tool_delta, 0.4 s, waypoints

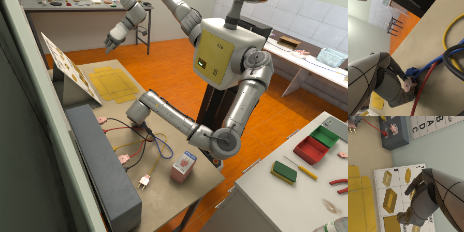R -280 433 942, -52 83 20, -34 1 -94, 30, tips 13 19 134, 16 83 135, 7 47 80, -11 43 71. L -101 667 656, -43 88 22, -45 0 -89, 14, tips 15 -29 134, 16 -73 135, 7 -47 74, -11 -44 66. Base. Camera 686, 10 67 73, 99 -14 0

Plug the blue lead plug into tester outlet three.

R500500500500500500501t500500500i500500500m500500500r500501500 L498499494500501500486t501480495i503519494m500500495r500499496 B500500500
